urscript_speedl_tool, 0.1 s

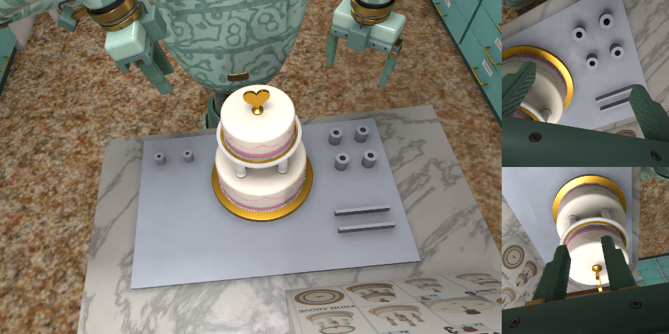R -169 434 455, 23 97 1, -8 0 100, 34. L 172 526 551, 0 100 0, 84 0 -54, 100. Base. Camera 784, -5 84 53, 100 6 0

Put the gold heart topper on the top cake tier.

speedl(in_tool([0.039, -0.003, -0.005, 0.00, 0.00, 0.00]), a=5) # right
rq_move(176) # right
speedl(in_tool([0.000, 0.000, 0.000, 0.00, 0.00, 0.00]), a=5) # left
rq_move(24) # left
set_base([0.000, 0.000, 0.00])
